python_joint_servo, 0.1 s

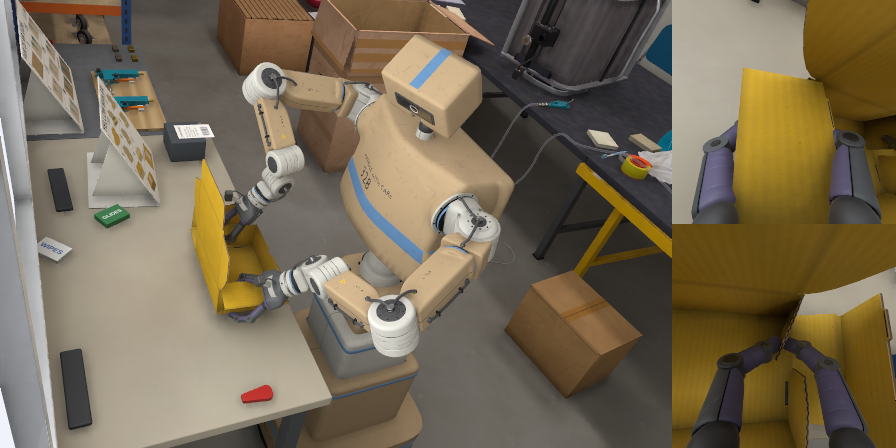R joints 105 8 -127 117 -67 -37 -66, 440 -168 856, 59 -5 -81, -9 -100 0, 0, tips 0 -10 145, 0 4 146. L joints 78 31 -102 113 -27 -53 -125, 479 77 870, 69 -36 -63, -9 -90 42, 25, tips 0 15 140, 0 -26 145. Torso joints 472. Base. Camera 862 961 1942, -44 -64 -62, -89 41 21
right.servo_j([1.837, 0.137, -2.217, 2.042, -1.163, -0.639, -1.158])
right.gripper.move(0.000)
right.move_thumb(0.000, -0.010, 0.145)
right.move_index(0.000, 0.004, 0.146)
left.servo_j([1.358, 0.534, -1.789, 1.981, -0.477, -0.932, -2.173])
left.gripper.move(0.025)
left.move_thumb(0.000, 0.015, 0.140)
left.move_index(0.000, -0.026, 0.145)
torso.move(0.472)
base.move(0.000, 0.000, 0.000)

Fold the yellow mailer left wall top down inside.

right.servo_j([1.833, 0.140, -2.216, 2.037, -1.151, -0.634, -1.176])
right.move_thumb(0.000, 0.016, 0.131)
right.move_index(0.000, -0.037, 0.113)
left.servo_j([1.366, 0.414, -1.741, 1.917, -0.764, -0.995, -2.014])
left.gripper.move(0.000)
left.move_thumb(0.000, 0.012, 0.141)
left.move_index(0.000, -0.010, 0.140)
